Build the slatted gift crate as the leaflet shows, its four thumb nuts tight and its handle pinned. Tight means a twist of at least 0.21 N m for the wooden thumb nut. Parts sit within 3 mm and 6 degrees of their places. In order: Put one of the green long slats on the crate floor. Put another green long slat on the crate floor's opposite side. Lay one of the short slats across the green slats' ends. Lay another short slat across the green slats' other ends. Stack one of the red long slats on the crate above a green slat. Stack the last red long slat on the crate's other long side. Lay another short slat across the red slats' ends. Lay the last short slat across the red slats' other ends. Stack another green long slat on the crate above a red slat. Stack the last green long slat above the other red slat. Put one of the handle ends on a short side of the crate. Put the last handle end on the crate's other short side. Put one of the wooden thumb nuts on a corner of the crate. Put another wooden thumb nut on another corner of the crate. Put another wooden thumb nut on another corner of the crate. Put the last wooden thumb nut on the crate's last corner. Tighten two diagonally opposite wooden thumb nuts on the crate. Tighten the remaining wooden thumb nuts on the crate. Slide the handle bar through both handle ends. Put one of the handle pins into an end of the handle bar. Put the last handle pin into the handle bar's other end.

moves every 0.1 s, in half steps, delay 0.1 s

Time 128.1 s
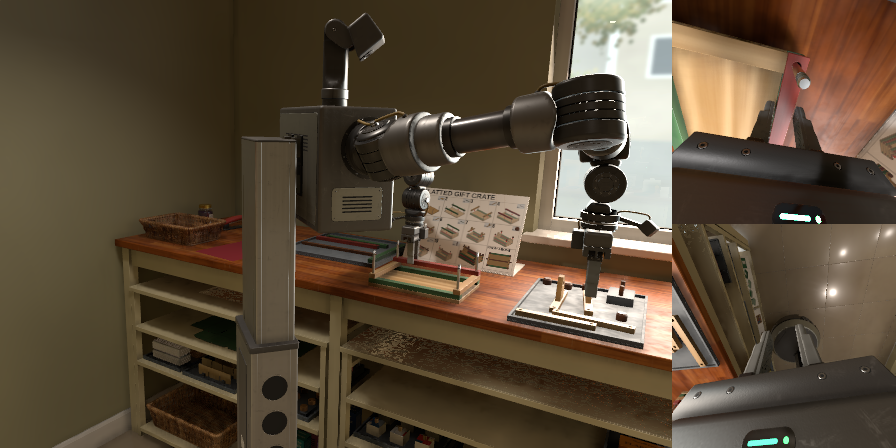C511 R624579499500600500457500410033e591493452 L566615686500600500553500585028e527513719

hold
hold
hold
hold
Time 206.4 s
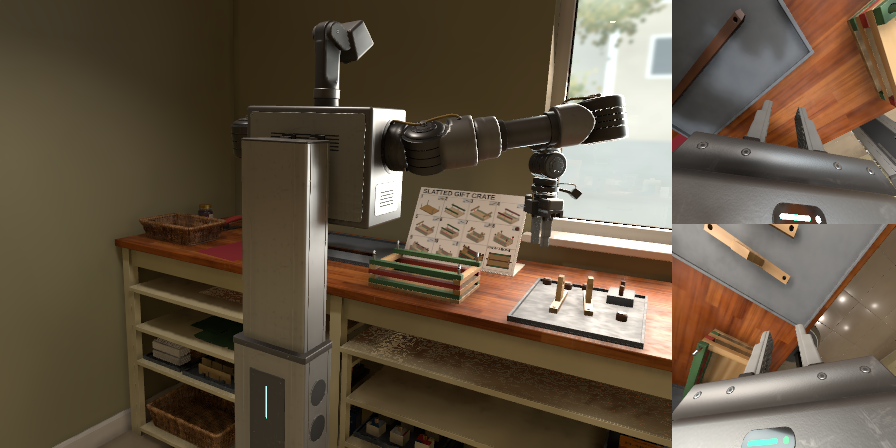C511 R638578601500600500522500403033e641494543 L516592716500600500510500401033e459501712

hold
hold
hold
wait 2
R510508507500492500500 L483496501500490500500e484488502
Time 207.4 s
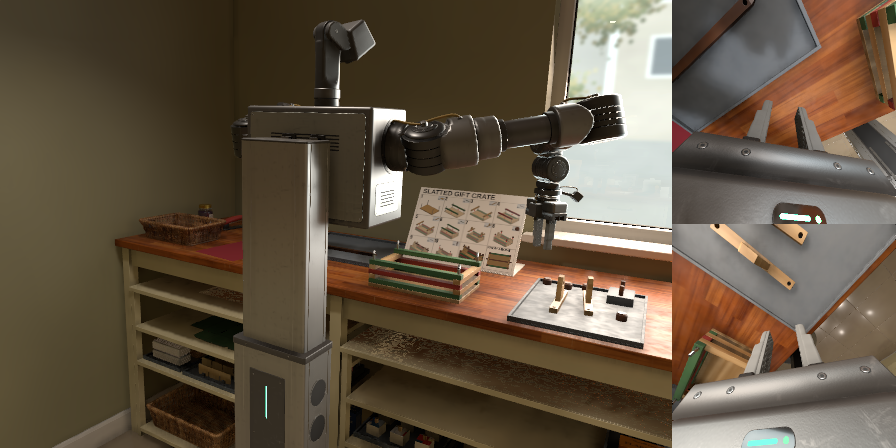C511 R641580603500600500530500405033e641494547 L511591716500600500520500402033e453498713

R575554557501440498500 L387480518498424499500e390478499
R577556558501440498500 L390480518498422499500
R577556558501442498500e494540585 L392480514500422500500
R564550552501450498500e492546577 L393478513499422502500
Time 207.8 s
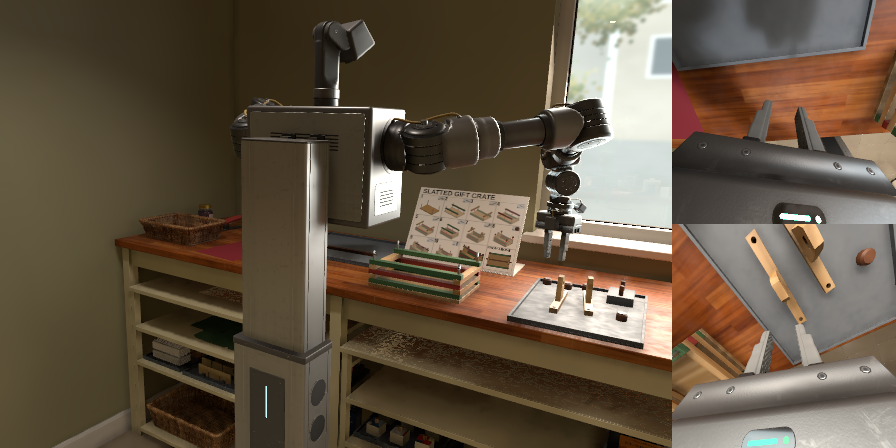C511 R655591614500600499563500422033e641497562 L490587719500600500563500423033e431494713

R546546543503460499500e492546559 L389476512499422502500e398482476
R525538524503476499500e495534533 L388474509499420502500e400480470
R508532506501490498500e499528512 L389472508500422500500e397486463
R499518497 L398472509500428500500e406502464
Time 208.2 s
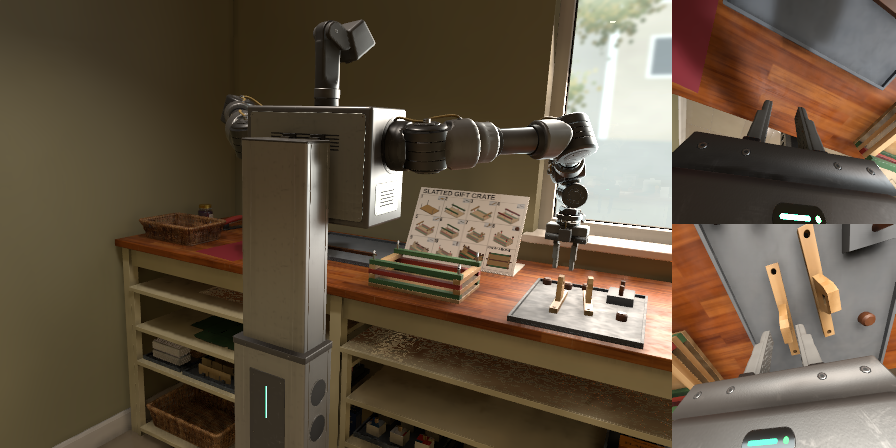C511 R667601623499600500584500446033e640505574 L466582722500600500596500472033e411492709

L410476509500436500500
L432484508499452502500
L455492503499470502500e463498480
L477496502501486503500
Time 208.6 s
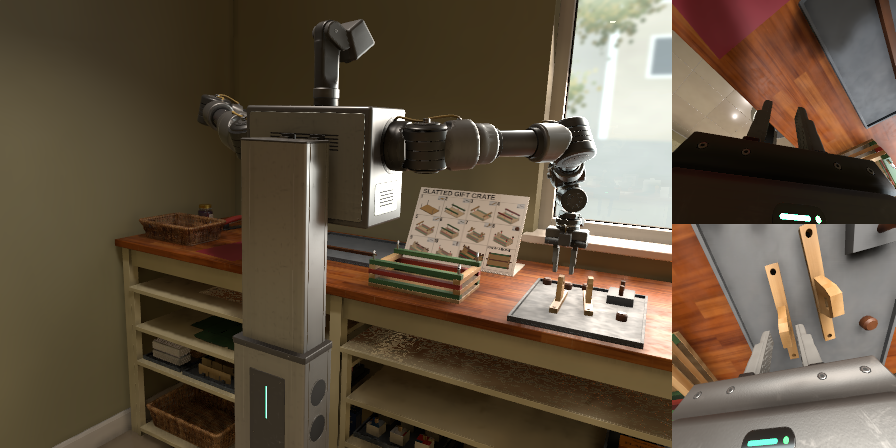C511 R667603623500600500585500447033e640507574 L450578723501600500599499512033e394493702

hold
hold
L501500498500500500500
hold
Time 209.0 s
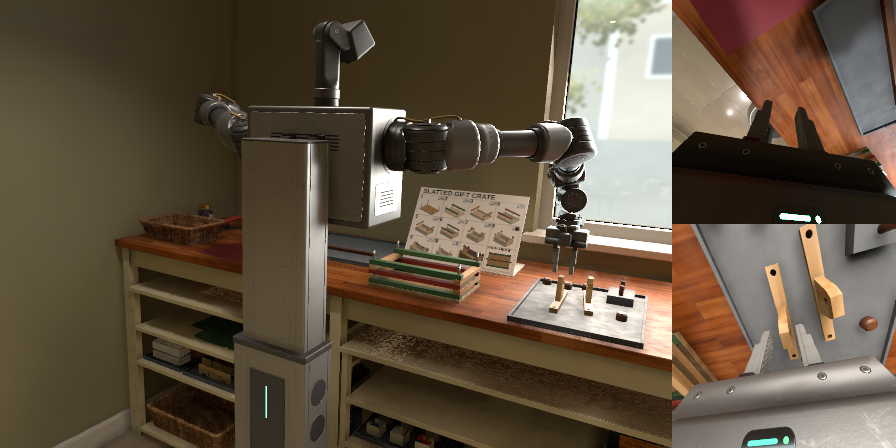C511 R667604623500600500585500447033e640507574 L446577724500600500598500521033e392493701

hold
hold
L498500499
R500500500
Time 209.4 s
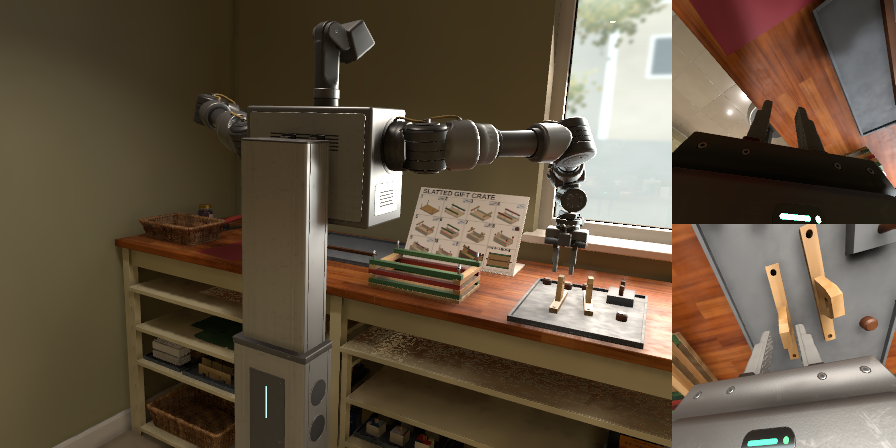C511 R667603623500600500585500447033e640507574 L446578724500600500598500522033e392493701

hold
L499500502
hold
hold
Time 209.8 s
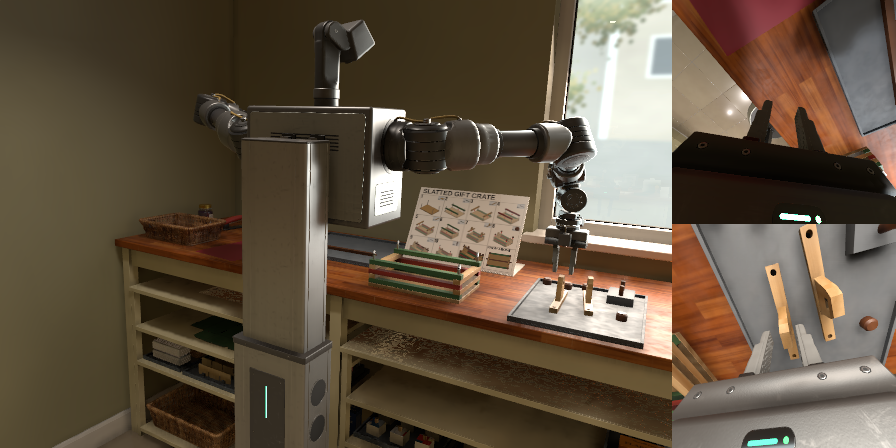C511 R667604623500600500585500447033e640507574 L445578724500600500598500521033e392493701

R499518502
R499534502
R499554502
R502560501
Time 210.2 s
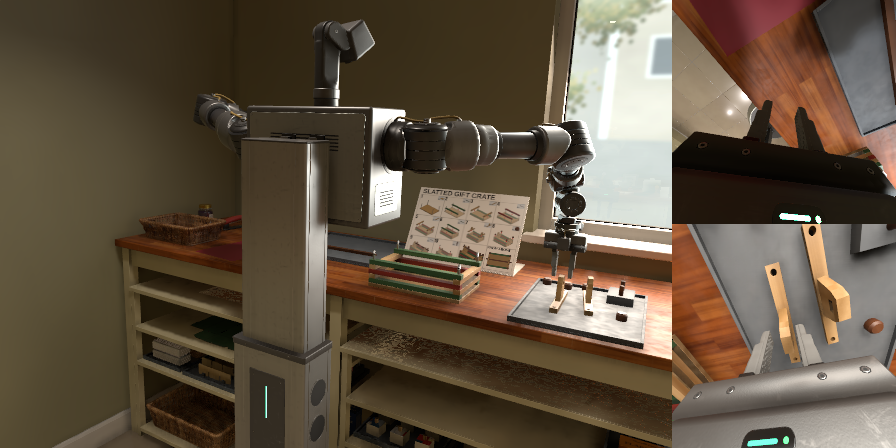C511 R666608623500600500585500447033e640509575 L445578724500600500598500521033e392493701

R500558500
R500548500
R498538499
R499530497
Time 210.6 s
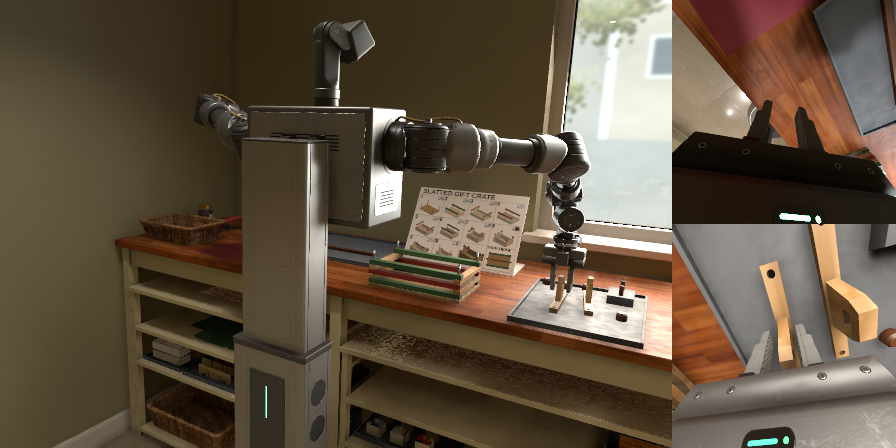C511 R667617624500600500585500447033e639516578 L446578724500600500598500521033e392493701

R499516497
hold
R500500500
R500500500500498500467
hold
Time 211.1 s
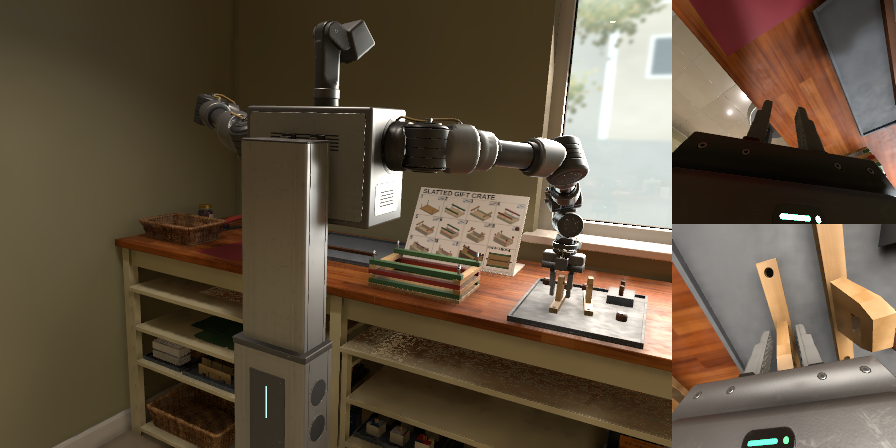C511 R666621623500600500585500447033e639519578 L445578724500600500598500521033e392493701

hold
hold
hold
hold
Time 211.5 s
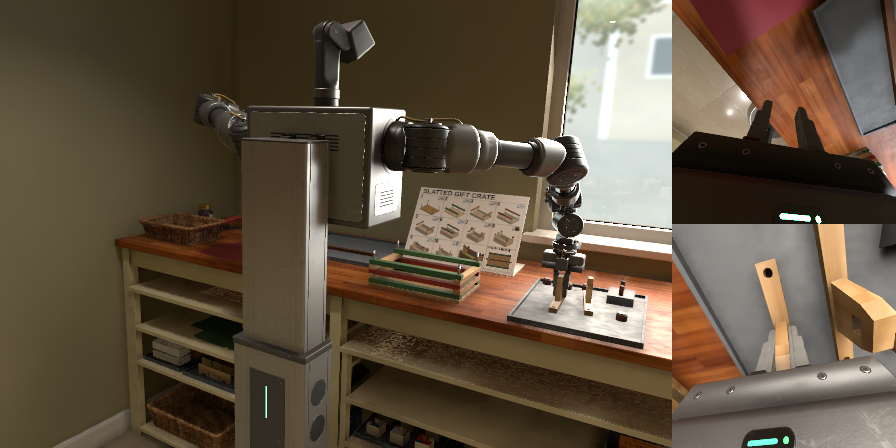C511 R666622623500600500585500448014e639519579 L445578724500600500598500521033e392493701

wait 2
R494480501
R485458504
R459436511502502501500
R431426517500504500500
R410428519
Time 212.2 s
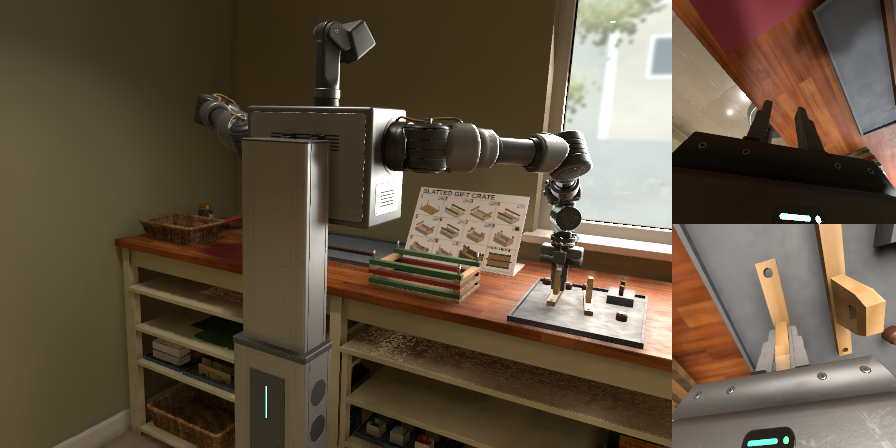C511 R663615624500600500585500448014e640514576 L446578724500600500598500521033e392493701

R400436524
R396454527e497468508
R396466529e494472520
R403470527
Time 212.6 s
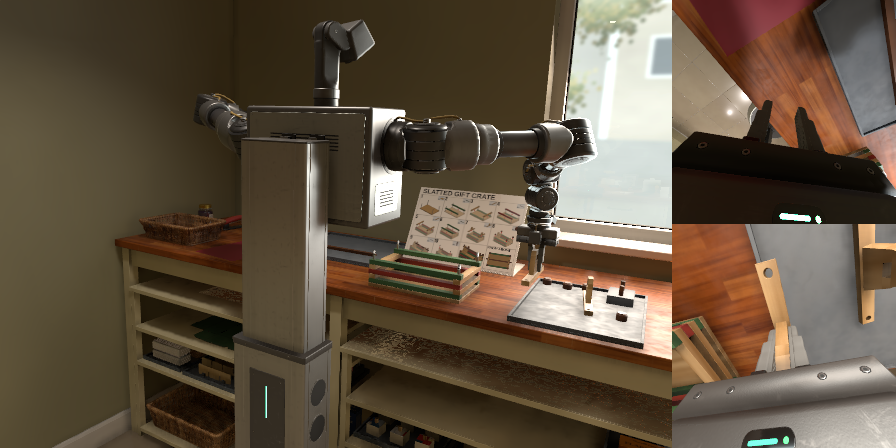C511 R645603629501600500584499446014e640507574 L445578724500600500598500521033e392493701

R411470525
R407466527
R395466531
R387464533e474470560
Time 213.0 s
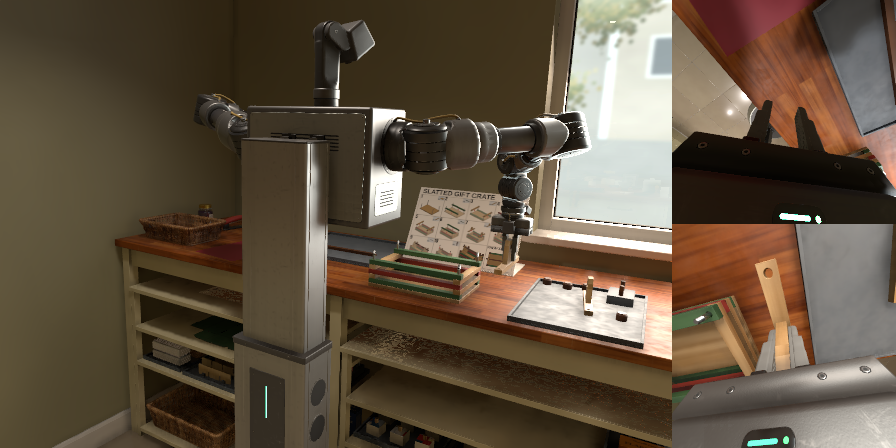C511 R627597634501600500584500446014e638503579 L445578724500600500598500521033e392493701

R390468532e468460565
R408476526e468464558
R431490517
R466504508
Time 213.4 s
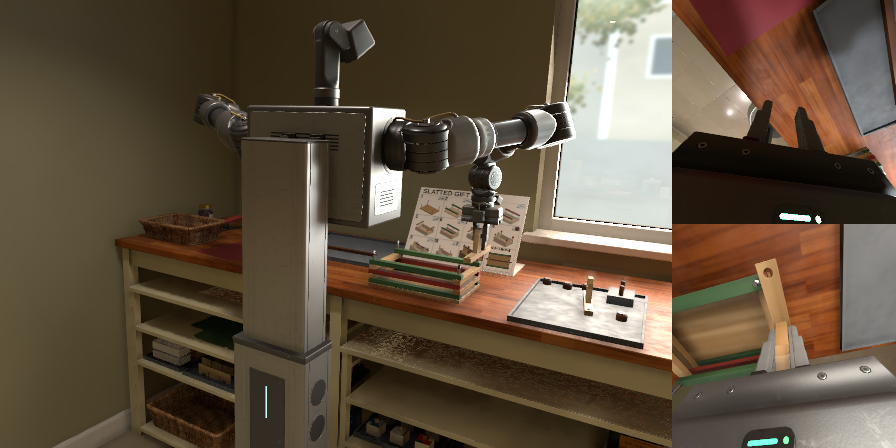C511 R607591640501600500584499446014e633497591 L445578724500600500598500521033e392493701

R488512504
R500514500
R501510498
R499504497
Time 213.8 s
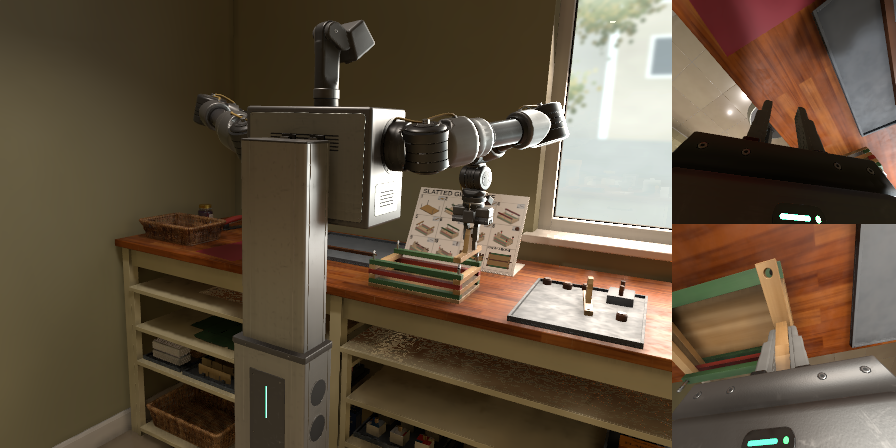C511 R602592641500600500584500446014e631498594 L445578724500600500598500521033e392493701

hold
hold
hold
hold
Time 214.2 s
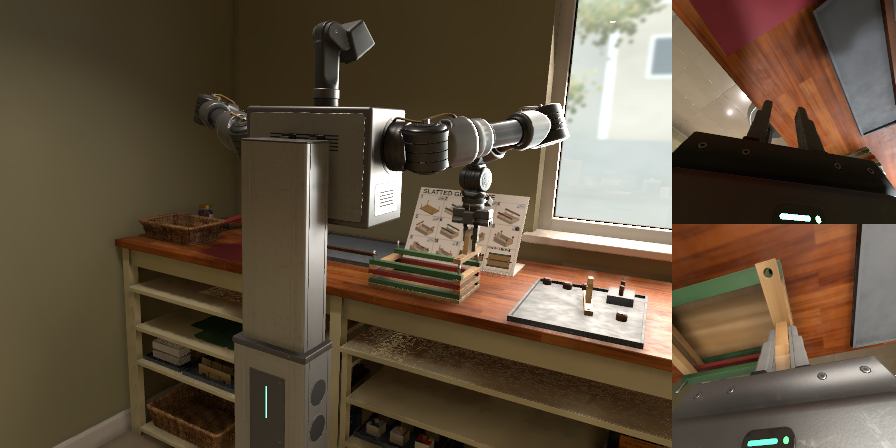C511 R602593641500600500584500446014e631498594 L445578724500600500598500521033e392493701

hold
R503498499
R504496501
hold
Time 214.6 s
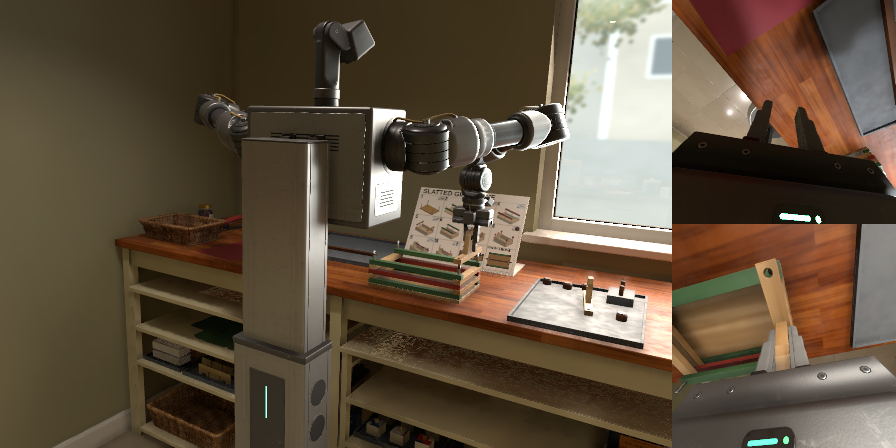C511 R602593641500600500584500446014e631498594 L445578724500600500598500521033e392493701

hold
hold
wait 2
R498512499
R499522497
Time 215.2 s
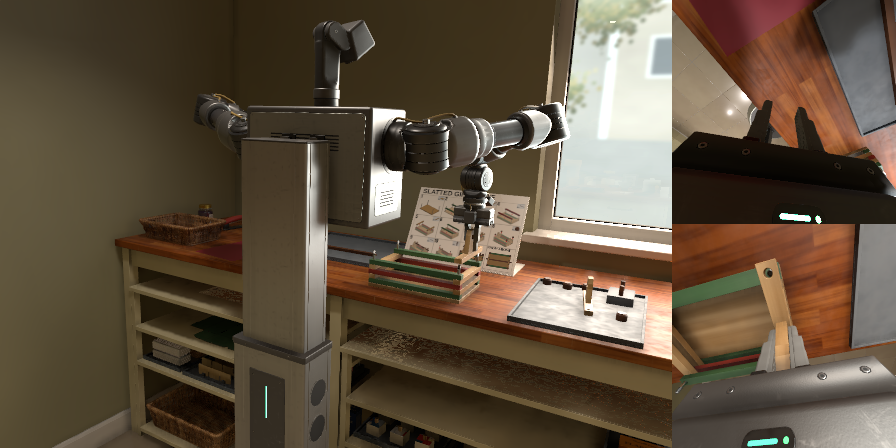C511 R603592641500600500584500446014e631498594 L445578724500600500598500521033e392493701

R499520497
R500510500
hold
hold
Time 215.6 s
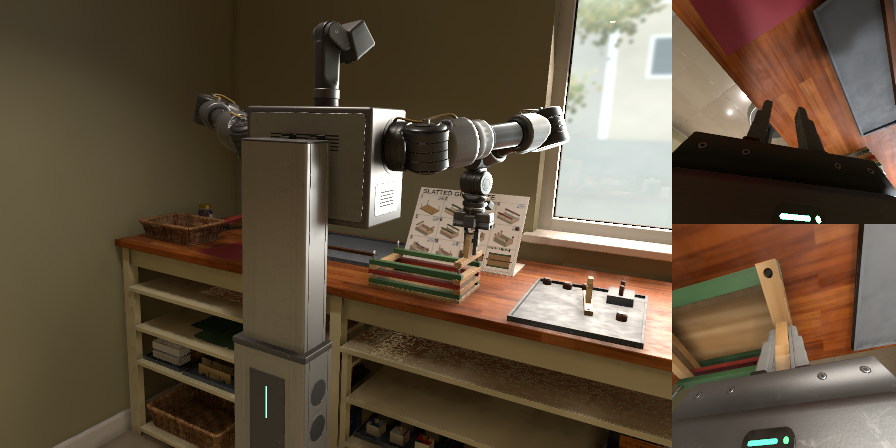C511 R603596641500600500584500446014e632500594 L446578724500600500598500521033e392493701

hold
R500514500
R500526500
R501524498
hold
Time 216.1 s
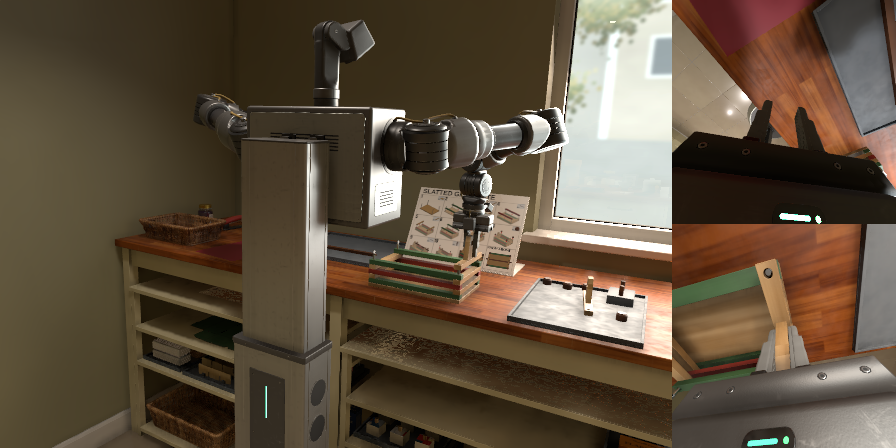C511 R603598641500600500585500447014e631502595 L445578724500600500598500521033e392493701

hold
hold
R502504497
R506500499
hold
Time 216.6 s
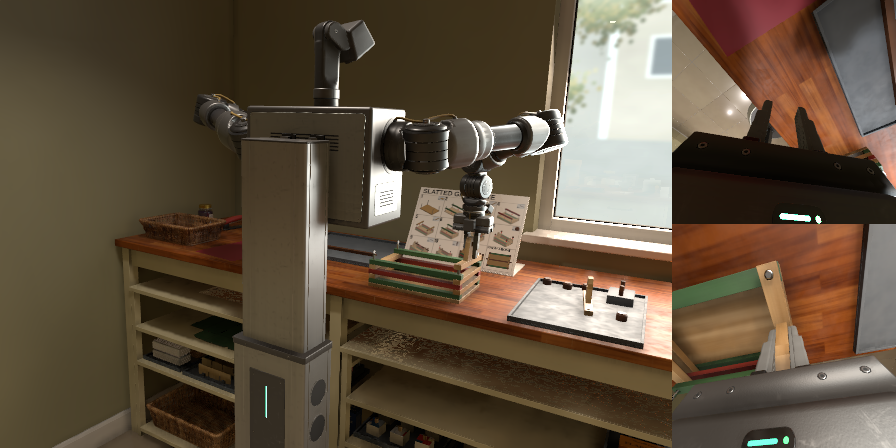C511 R603598641500600499585500447014e631502595 L445578724500600500598500521033e392493701

R503500499
R498500499
R492500497
R489502498
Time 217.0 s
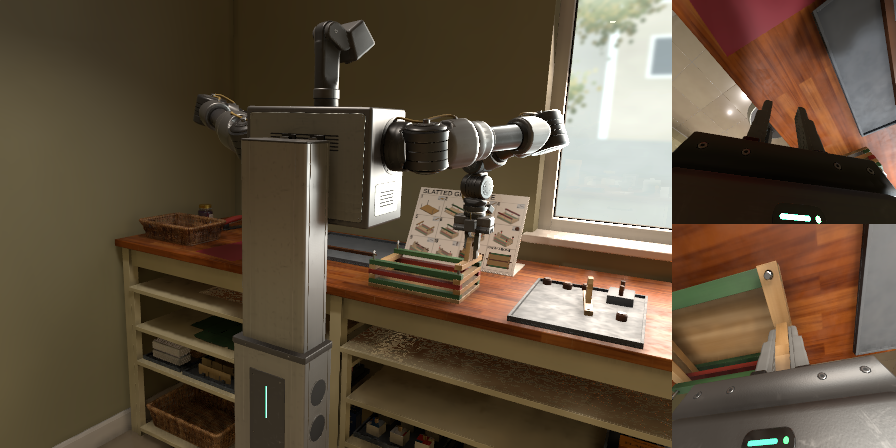C511 R603599641500600500585500447014e632502595 L445578724500600500598500521033e392493701

R488502497
R492502497
R498502499
R500502500
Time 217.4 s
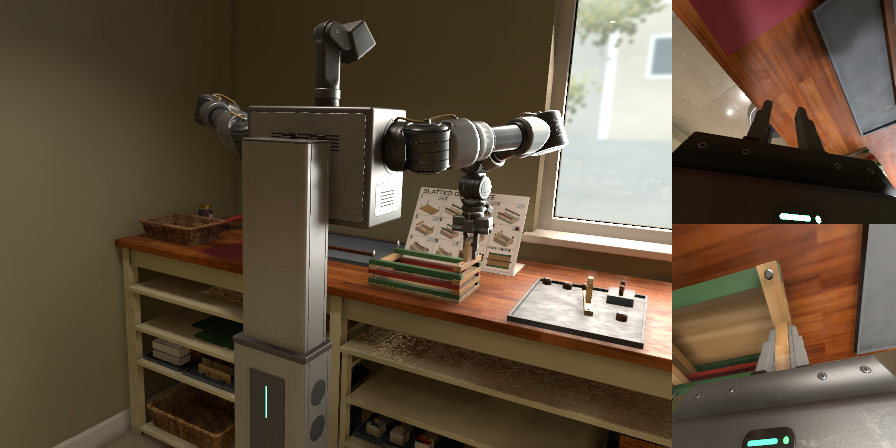C511 R603599641501600500584499446014e631503595 L446578724500600500598500521033e392493701

hold
hold
R500510500
R500518500
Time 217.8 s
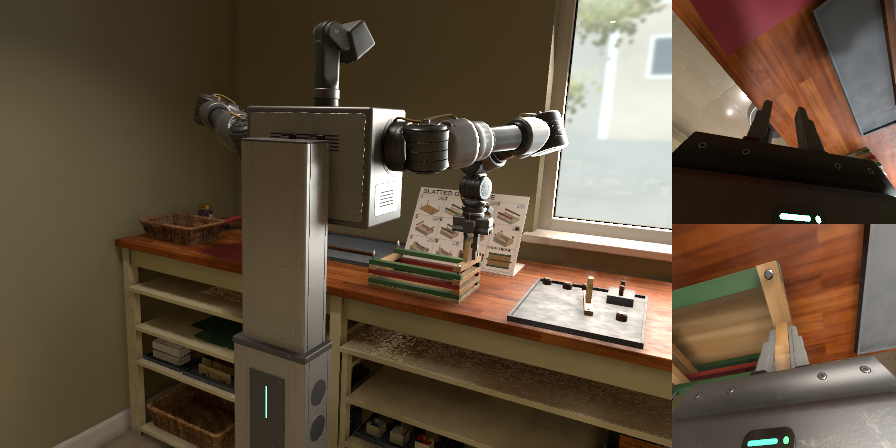C511 R603599641500600500584500446014e631503595 L445578724500600500598500521033e392493701

R500516500
hold
hold
hold
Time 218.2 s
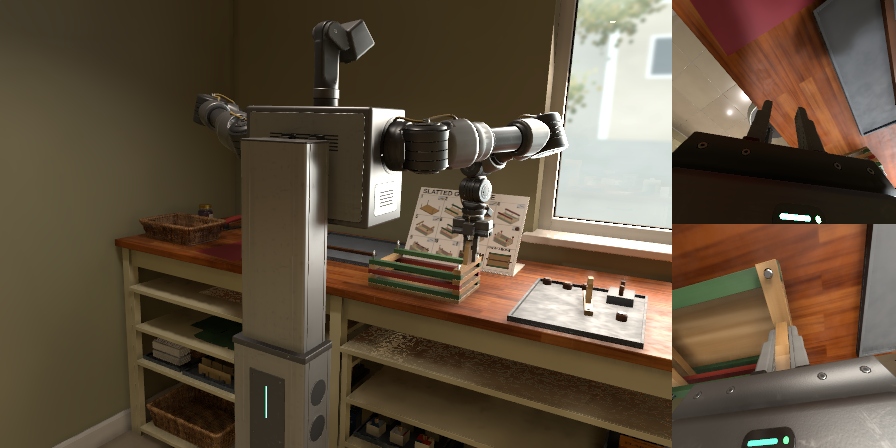C511 R603601641501600501584500446014e632504595 L445577724500600500598500521033e392493701

R500504500499500502517
R502502501
R502500501
hold
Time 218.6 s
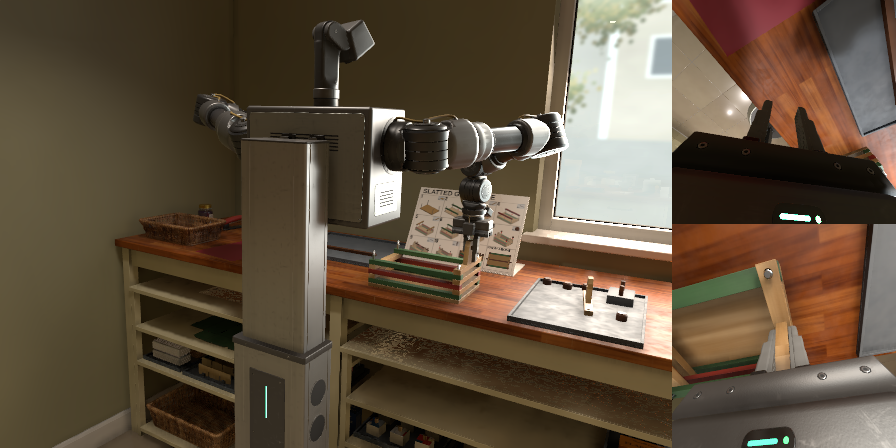C511 R603601641500600501584500446014e632504595 L445578724500600500598500521033e392493701

hold
hold
hold
hold
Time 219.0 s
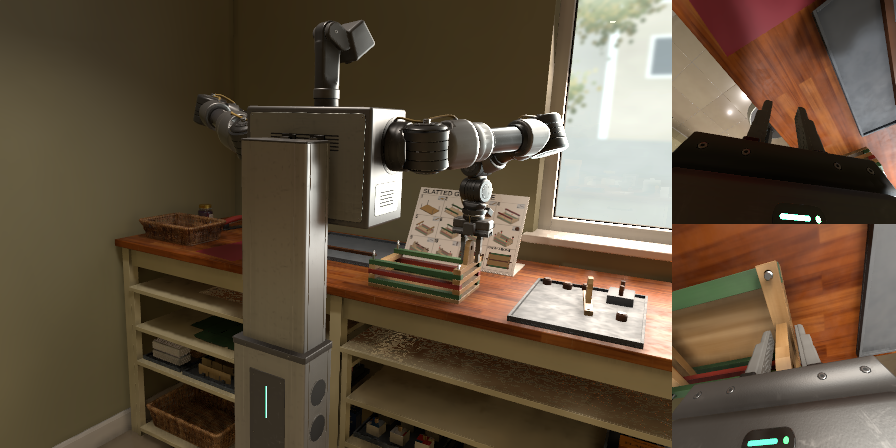C511 R603601641500600500584500446031e632504595 L445578724500600500598500521033e392493701

hold
hold
R500480500
R498456499
R498422499
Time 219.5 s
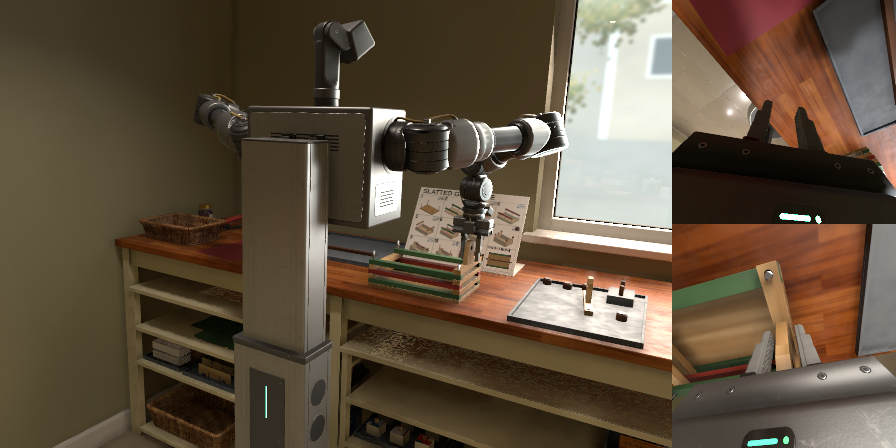C511 R603599641500600500584500446031e632504595 L446578724500600500598500521033e392493701

R501400498500500500512e494424484
R508388498e487400479
R522396496e490410472
R550418486498498499500e502440458
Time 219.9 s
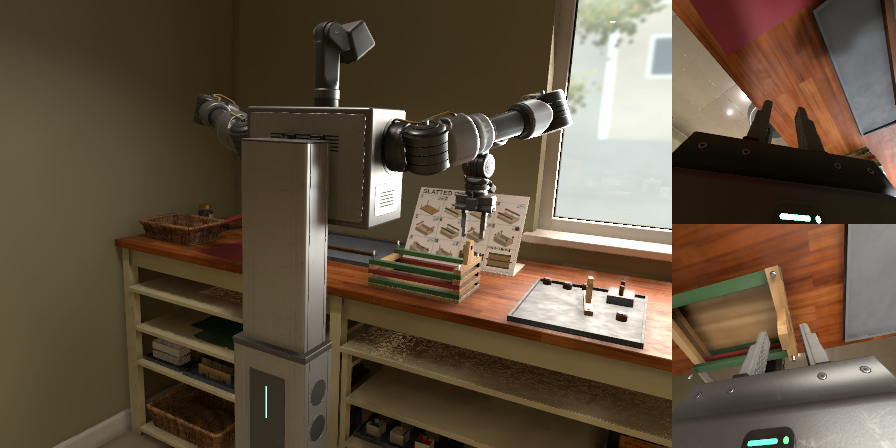C511 R603583641500600501584500446043e631490591 L445578724500600500598500521033e392493701

R585442477498496499500e512466446
R610470472497494498500
R621486473498494499500
R621498473497494498500
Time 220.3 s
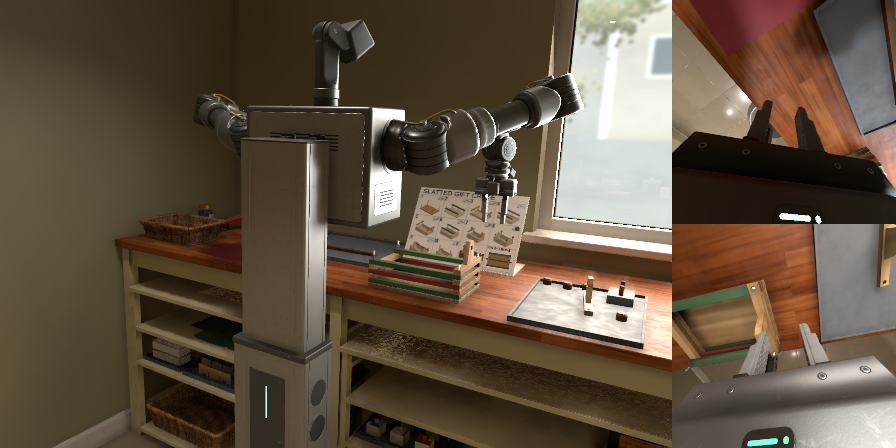C511 R617570637501600500586499448043e633481582 L445578724500600500598500521033e392493701

R612504476498494496500
R594506478
R580508481499496497500
R573508481499496497500
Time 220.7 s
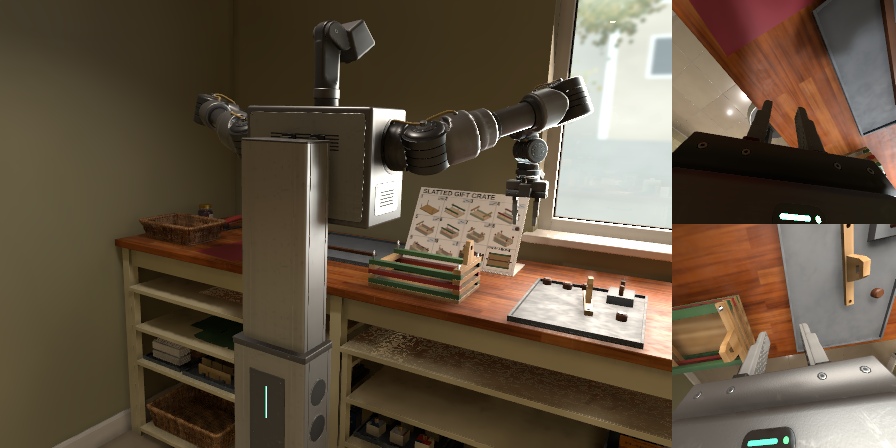C511 R641570632502600498588498452043e635483575 L445578724500600500598500521033e392493701

R575510481499496497500e503504492
R593516480499496497500
R607524480499496497500
R612536476499494494500
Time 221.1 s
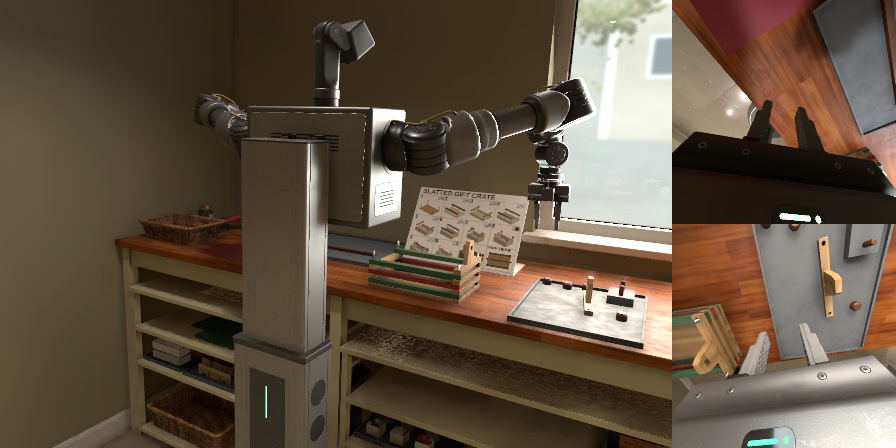C511 R654572629503600498589497454043e636485574 L445578724500600500598500521033e392493701

R606546474
R597560473499494494500
R587572474499494497500e507574526
R569590479e506586528
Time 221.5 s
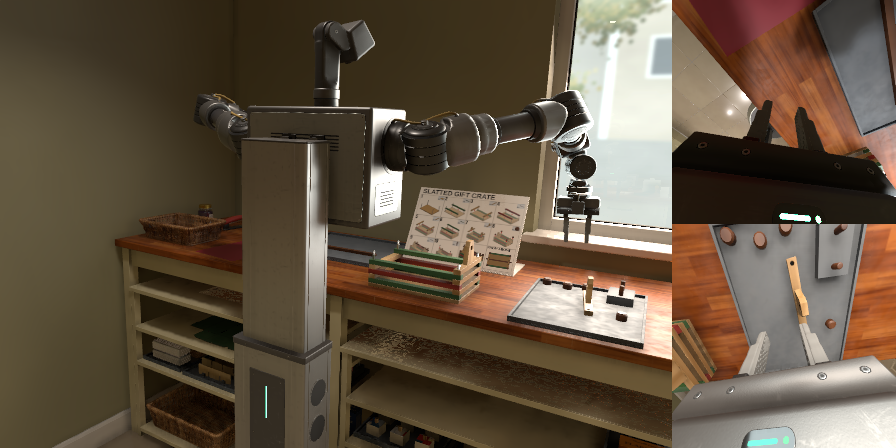C511 R677582623505600497590494458043e637492578 L445578724500600500598500521033e392493701

R551602488e500598536
R528610497e494594534
R512608501499500497500e491592528
R500586500e493570514
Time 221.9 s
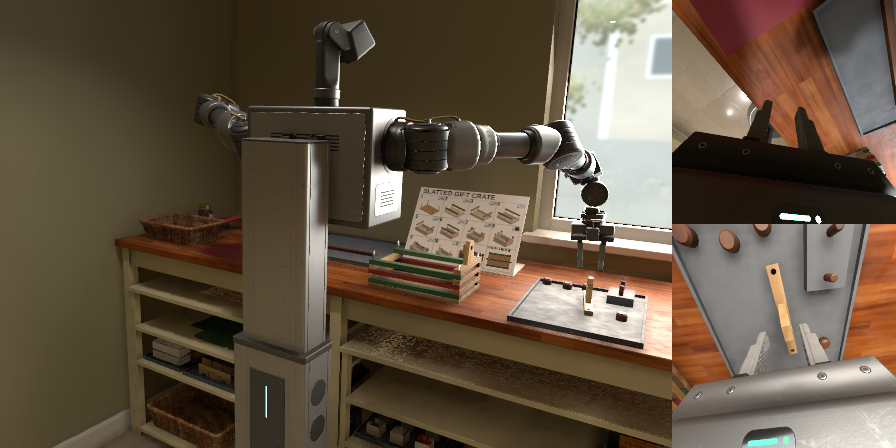C511 R686602621505600497591494459043e637510585 L446578724500600500598500521033e392493701

R498556499
R499528497
hold
hold
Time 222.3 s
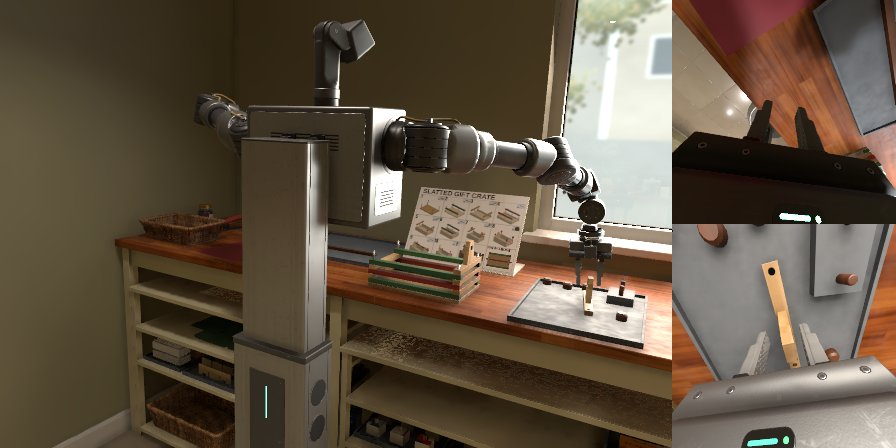C511 R686612621506600497591493459043e635520587 L445578724500600500598500521033e392493701

hold
R502512501
R503526499
R503536499
R503534499
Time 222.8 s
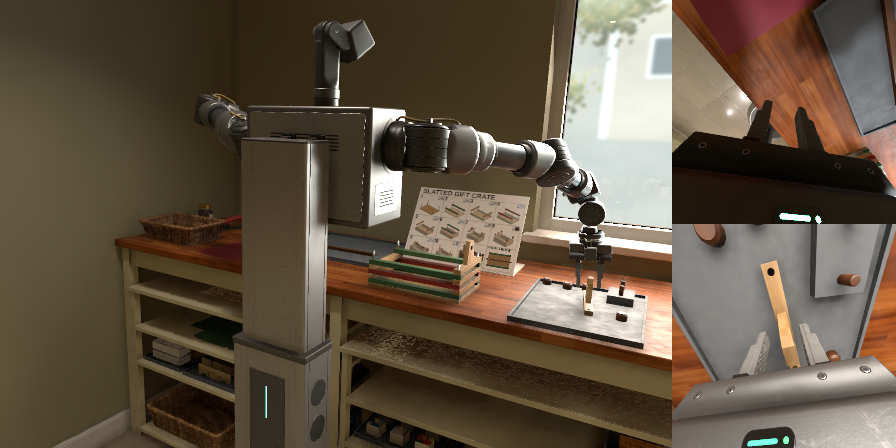C511 R686613621506600497591493459043e635522588 L445578724500600500598500521033e392493701

R503530499
R500524500
R500516500
hold
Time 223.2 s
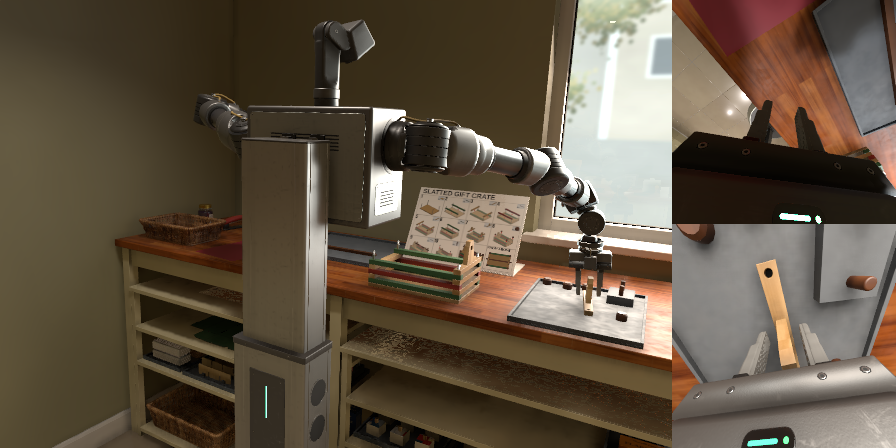C511 R686620621506600497591493459043e633527591 L446578724500600500598500521033e392493701

R500500500
R500498500500500500460
R500498500500500500460
R500500500500500500460
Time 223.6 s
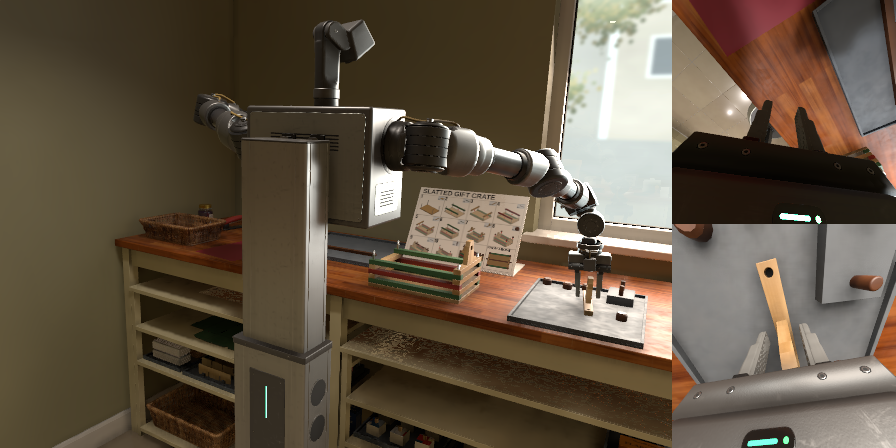C511 R686621621506600497591493459043e632528591 L445578724500600500598500521033e392493701

R500500500500500500460
hold
hold
hold
